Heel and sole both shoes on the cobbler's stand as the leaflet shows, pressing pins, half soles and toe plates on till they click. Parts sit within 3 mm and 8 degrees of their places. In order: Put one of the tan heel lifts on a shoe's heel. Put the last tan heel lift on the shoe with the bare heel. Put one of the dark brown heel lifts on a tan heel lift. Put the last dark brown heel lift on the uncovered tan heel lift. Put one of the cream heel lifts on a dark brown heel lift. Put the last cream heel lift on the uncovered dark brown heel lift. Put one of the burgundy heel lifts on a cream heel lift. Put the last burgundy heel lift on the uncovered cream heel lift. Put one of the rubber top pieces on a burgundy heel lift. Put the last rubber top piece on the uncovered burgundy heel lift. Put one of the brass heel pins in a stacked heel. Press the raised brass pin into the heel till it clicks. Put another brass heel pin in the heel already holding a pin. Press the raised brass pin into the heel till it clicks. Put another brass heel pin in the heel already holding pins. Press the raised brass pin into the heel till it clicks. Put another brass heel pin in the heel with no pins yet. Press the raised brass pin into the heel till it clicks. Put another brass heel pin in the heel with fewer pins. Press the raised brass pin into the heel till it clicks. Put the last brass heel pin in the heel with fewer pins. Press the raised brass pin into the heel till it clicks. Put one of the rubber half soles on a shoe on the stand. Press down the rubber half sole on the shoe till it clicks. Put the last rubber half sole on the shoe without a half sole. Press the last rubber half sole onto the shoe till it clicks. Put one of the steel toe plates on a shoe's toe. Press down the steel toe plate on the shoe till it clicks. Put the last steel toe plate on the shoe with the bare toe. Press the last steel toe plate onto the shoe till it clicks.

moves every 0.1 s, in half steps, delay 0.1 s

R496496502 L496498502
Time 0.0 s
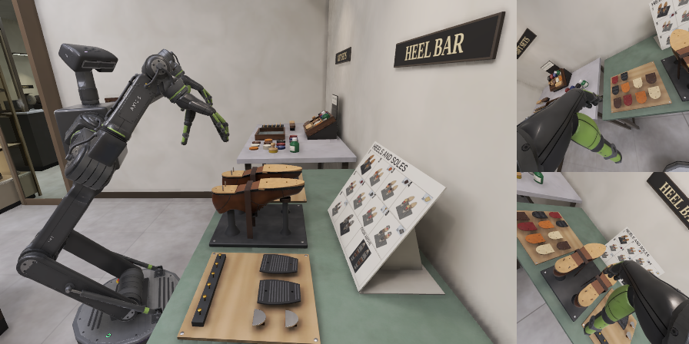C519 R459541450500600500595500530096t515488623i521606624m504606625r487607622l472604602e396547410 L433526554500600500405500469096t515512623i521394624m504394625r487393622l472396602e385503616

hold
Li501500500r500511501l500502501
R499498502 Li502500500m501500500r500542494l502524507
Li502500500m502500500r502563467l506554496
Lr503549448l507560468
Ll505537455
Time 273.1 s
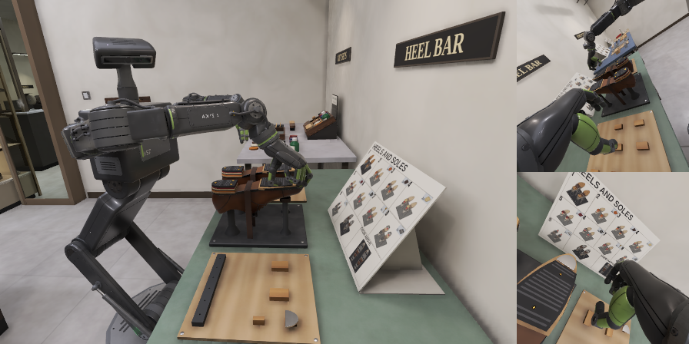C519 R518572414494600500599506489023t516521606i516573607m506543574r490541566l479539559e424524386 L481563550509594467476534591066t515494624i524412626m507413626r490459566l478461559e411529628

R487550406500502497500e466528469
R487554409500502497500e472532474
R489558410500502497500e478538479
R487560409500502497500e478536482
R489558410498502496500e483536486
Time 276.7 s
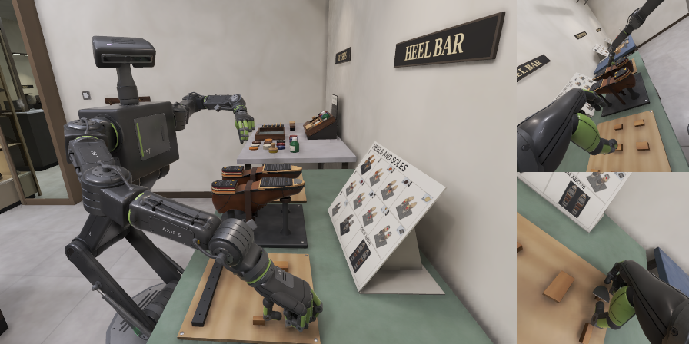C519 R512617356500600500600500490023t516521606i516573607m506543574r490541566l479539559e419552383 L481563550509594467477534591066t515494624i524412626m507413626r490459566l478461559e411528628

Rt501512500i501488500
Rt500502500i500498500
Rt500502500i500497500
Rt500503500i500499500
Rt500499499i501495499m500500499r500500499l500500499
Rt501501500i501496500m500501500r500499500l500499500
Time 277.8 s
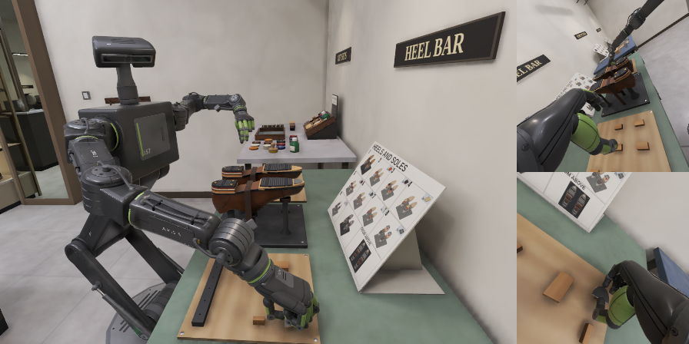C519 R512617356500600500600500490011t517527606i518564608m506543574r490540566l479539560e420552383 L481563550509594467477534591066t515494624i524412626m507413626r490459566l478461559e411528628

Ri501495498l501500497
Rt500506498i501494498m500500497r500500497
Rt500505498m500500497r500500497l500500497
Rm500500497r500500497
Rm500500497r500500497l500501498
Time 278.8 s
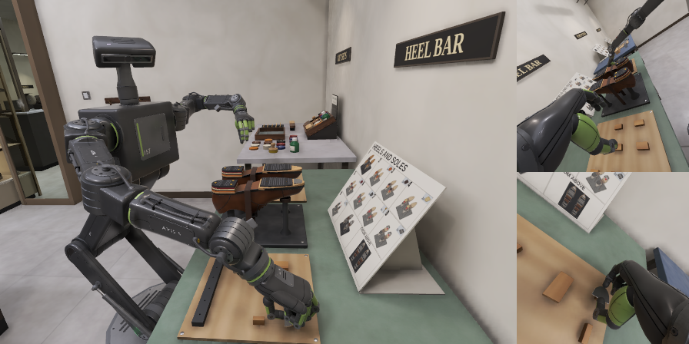C519 R513615356500600500600500490011t517528607i518564608m506543565r491541558l479541552e419550382 L481563550509594467476534591066t515494624i524412626m507413626r490459566l478461559e411528628

R499438526m500501498r499501499l500501499e484458482
R506438552
R509440573
R511440584m500501500r500501499
R511438590
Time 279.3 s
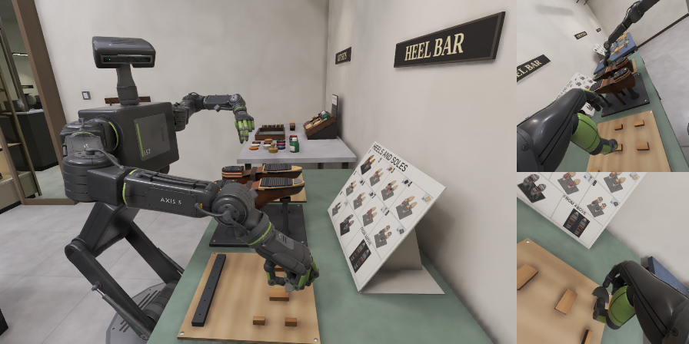C519 R514600368500600500600500490011t517528607i518564608m506544563r490542557l478542551e415540378 L481563550509594467476534591066t515494624i524412626m507413626r490459566l478461559e411529628

R513436594
R513438594e518456513
R514438592
R513436591
R511438590
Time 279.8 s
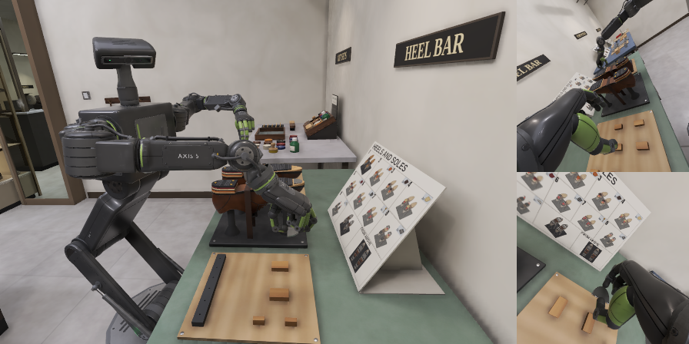C519 R518585391500600500600500490012t517528607i518564608m506545563r490542556l478542551e418531380 L481563550509594467476534591066t515494624i524412626m507413626r490459566l478461559e411529628

R511444590
R513450594
R512460598e538468539
R512472601e539472543
R512482604e543480549
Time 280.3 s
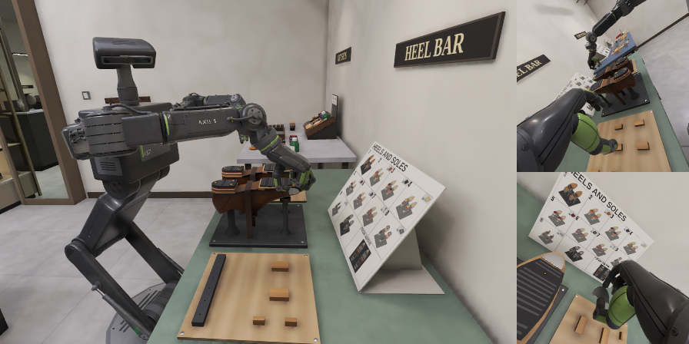C519 R522570419500600500600500490012t517528607i518564608m506545563r490542556l478542551e429521391 L481563551509594467476534591066t515494624i524412626m507413626r490459566l478461559e411529628

R513492607e545488553
R514500608e547492560
R515502607e546490567
R515500607
R514498608
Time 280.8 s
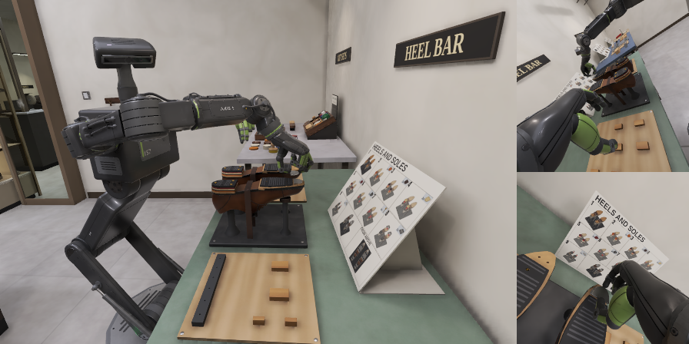C519 R526570446500600500600500490012t517528607i518564608m506545563r490542556l478542551e438519404 L481563551509594467476534591066t515494624i524412626m507413626r490459566l478461559e411529628

R511500603
R511500590
R509502570
R504504548
R502508525
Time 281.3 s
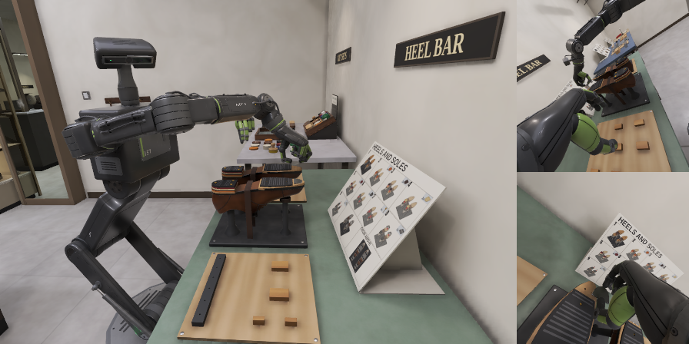C519 R530571473499600500600501490011t517528607i518564608m506545563r490542556l478542551e448520424 L481563551509594467476534591066t515494624i524412626m507413626r490459566l478461559e411529628

R499514507e505504512
R498512499e502502504
Re500500503
hold
hold
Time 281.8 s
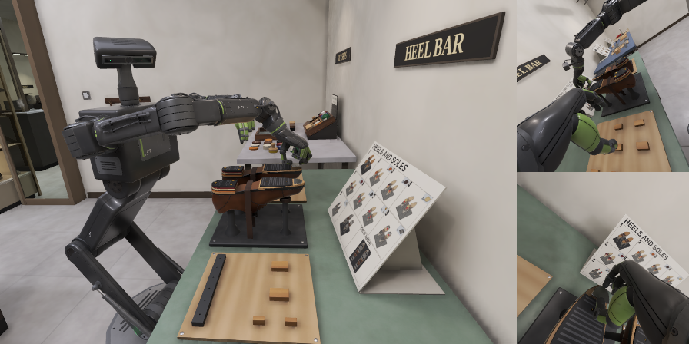C519 R530573475500600500600500490012t517528607i518564608m506545563r490542556l478542551e449521425 L481563550509594467477534591066t515494624i524412626m507413626r490459566l478461559e411529628

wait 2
R497498497
R495498496
hold
R497498497
hold
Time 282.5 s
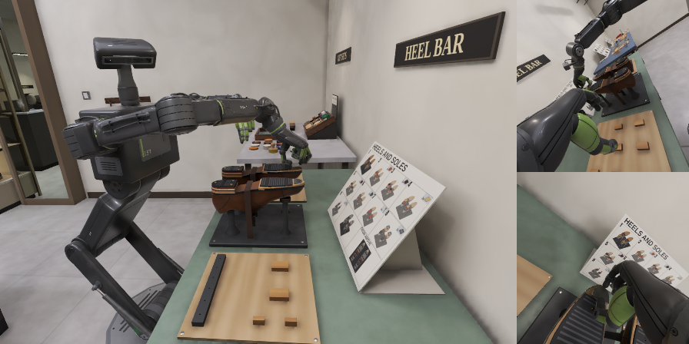C519 R530573475500600500600500490012t517528607i518564608m506545563r490542556l478542551e448521425 L481563551509594467476534591066t515494624i524412626m507413626r490459566l478461559e411529628

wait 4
R498498499503502503500
R500500500505504504500
R500504500503504503500
R497506500
R497506500
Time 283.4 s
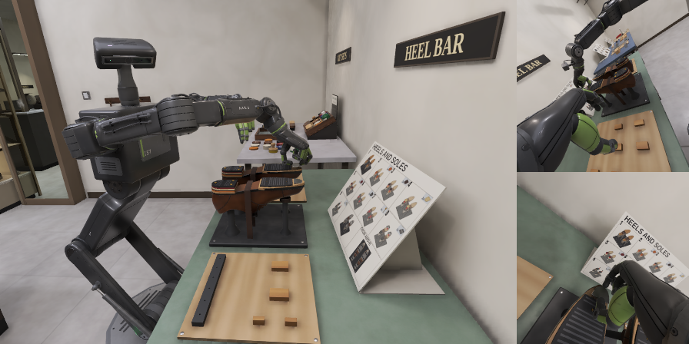C519 R531574475498600502599503488012t517528607i518564608m506545563r490542556l478542551e449522426 L481563551509594467476534591066t515494624i524412626m507413626r490459566l478461559e411529628

R498504499
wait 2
Rt500504498i501495498
Rt500501499i500498499
Rt500499500i500501500
Rt500496501i500503500
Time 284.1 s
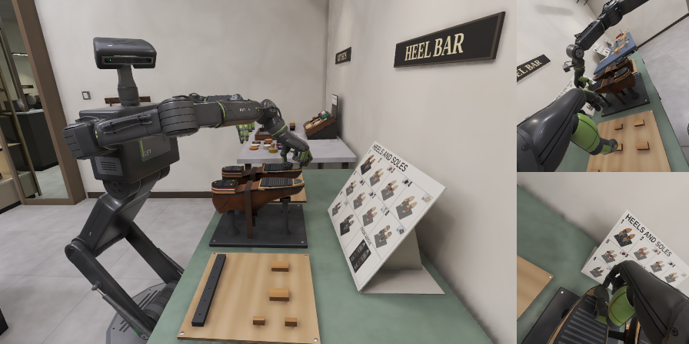C519 R531575475498600502599503488012t517528607i518564608m506545563r490542556l478542551e449522426 L481563551509594467476534591066t515494624i524412626m507413626r490459566l478461559e411529628

Rt499494500i499506500
Rt499492502i499508500m500499505r500500503l501498502
Rt499493499m500500506r500499504l500499503
Rt500496499m500500506r500498507l500498506
Rm500500505l500499504
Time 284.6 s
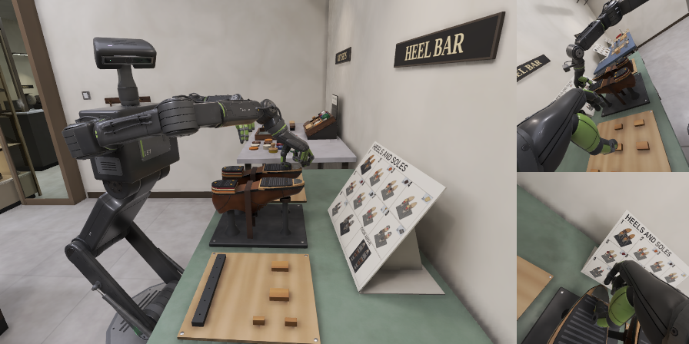C519 R531575475498600502599503488024t516519607i517573608m506545568r490541560l478541554e449522426 L481563551509594467476534591066t515494624i524412626m507413626r490459566l478461559e411529628

Rt500502500m500499505r500499505
Rr500500502l500500502
R497494497i500499500r500500502
R496492499m500500501
R493488499l501500501
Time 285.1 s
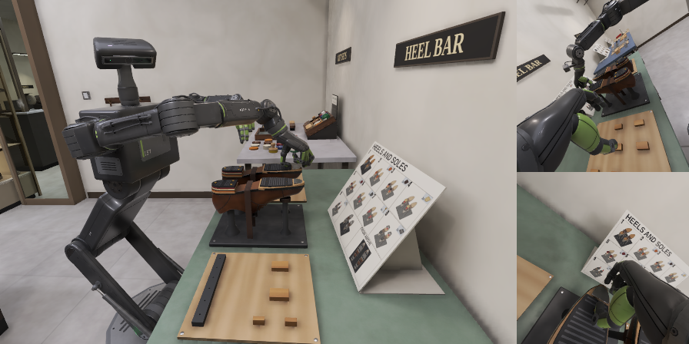C519 R531575475498600502599502488023t516521607i517573608m506544574r490540566l478540558e449522426 L481563551509594467476534591066t515494624i524412626m507413626r490459566l478461559e411529628

R484486500
R467490502499496507500
R455496501497494513500
R466498500497496510500
hold
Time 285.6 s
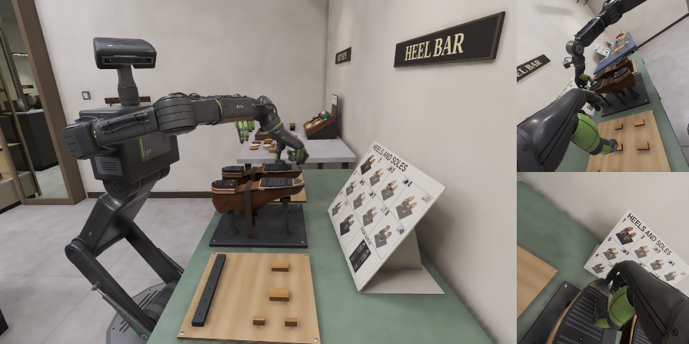C519 R524573476492600500599508491022t516521607i517572608m506544574r490540566l479539559e448520423 L481563551509594467477534591066t515494624i524412626m507413626r490459566l478461559e411529628

hold
hold
hold
R497502497
R498504499
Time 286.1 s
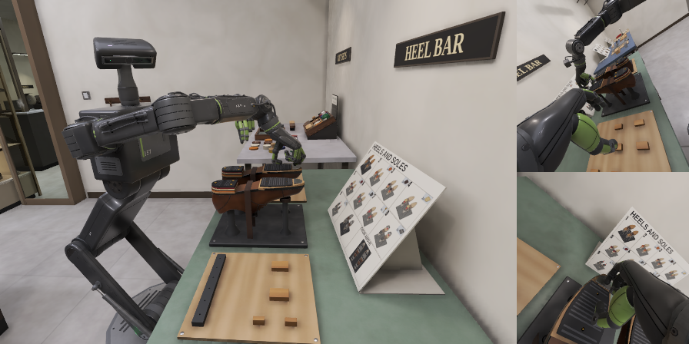C519 R523573476491600500599509491022t516521607i517572608m506544574r490540566l479539559e448520423 L481563551509594467476534591066t515494624i524412626m507413626r490459566l478461559e411529628

R498508499
R498510499
R497510497
R496512499i500501500
R496512499
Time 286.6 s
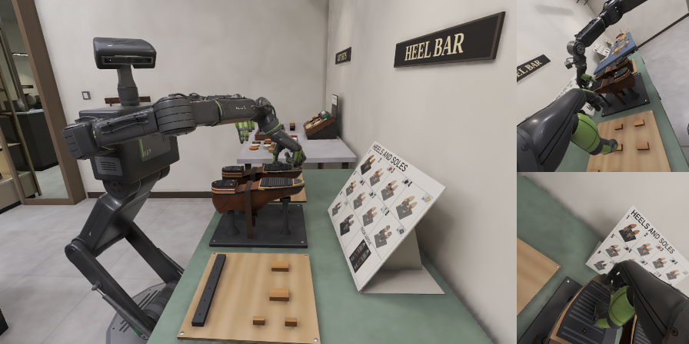C519 R523575476492600500599508491022t516521607i517572607m506544574r490540566l479539559e448521423 L481563551509594467477534591066t515494624i524412626m507413626r490459566l478461559e411529628

hold
Ri500502502
hold
R496506499i499502503
R496490499e501486508
R494468498i499502503
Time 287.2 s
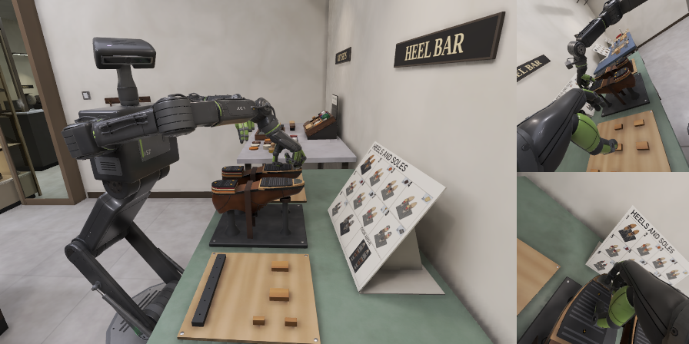C519 R523575476492600500599508491022t516521607i516573608m506544574r490540566l479539559e448520423 L481563551509594467476534591066t515494624i524412626m507413626r490459566l478461559e411529628

R492440491
R487422481i500499499
R474426463501500498500
R459438443500500497500
R452448426500500497500e455468429
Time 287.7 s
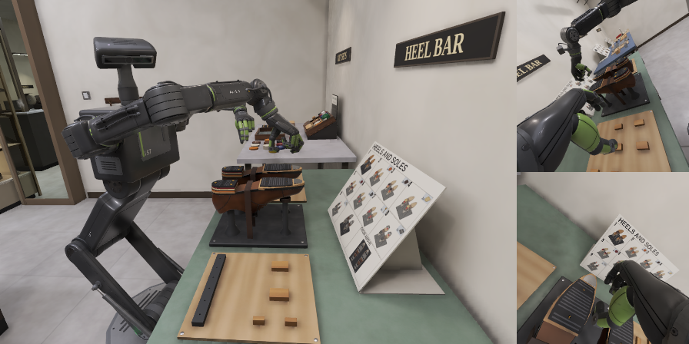C519 R518558468493600500599507491022t516521607i516573608m506544574r490540566l479539559e442512415 L481563551509594467476534591066t515494624i524412626m507413626r490459566l478461559e411529628

R447454420501500496500
R444456417499500494500
R444456420
R444454420500500497500
R446456421500500497500e435488441
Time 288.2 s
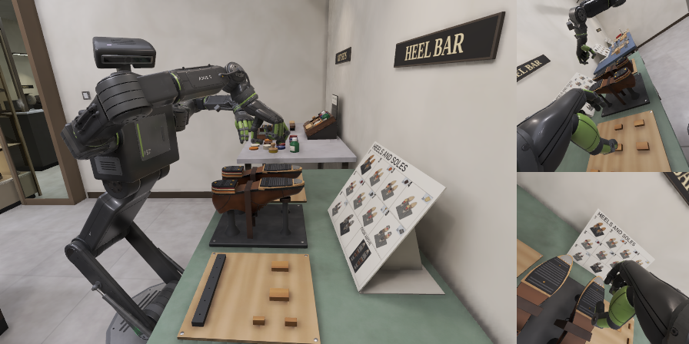C519 R504546446497600500600503491022t516521607i516573608m506544574r490540566l479539559e427507394 L481563551509594467476534591066t515494624i524412626m507413626r490459566l478461559e411529628

R452460429500500497500e439490452
R460464438500500497500e448496462
R472476456
R482484472
R490492487
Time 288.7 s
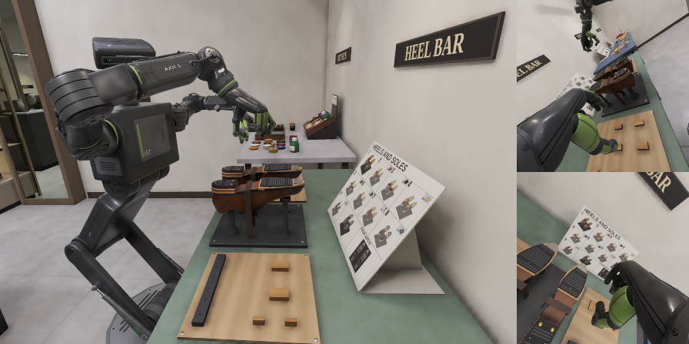C519 R495539432500600500600500491022t516521607i516573608m506544574r490540566l479539559e414506385 L481563551509594467477534591066t515494624i524412626m507413626r490459566l478461559e411529628

R497496495
hold
hold
hold
hold
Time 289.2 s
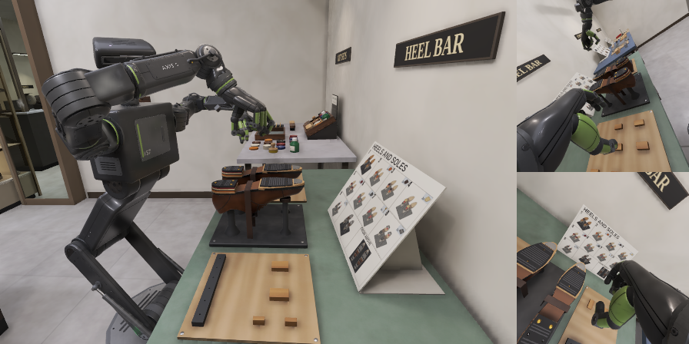C519 R495538432499600500600501491022t516521607i516573608m506544574r490540566l479539559e414506385 L481563551509594467476534591066t515494624i524412626m507413626r490459566l478461559e411529628

hold
hold
hold
hold
hold
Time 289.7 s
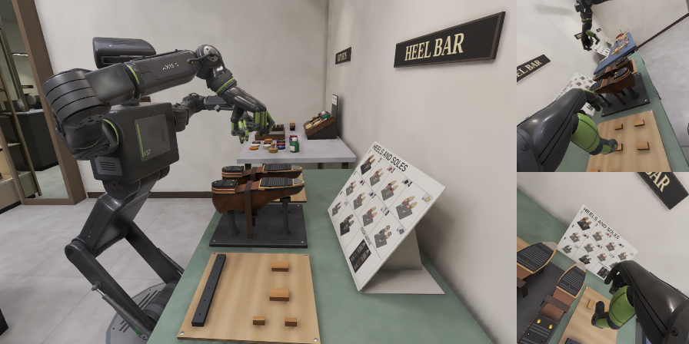C519 R495538432499600500600501491022t516521607i516573608m506544574r490540566l479539559e414506385 L481563551509594467476534591066t515494624i524412626m507413626r490459566l478461559e411529628

done
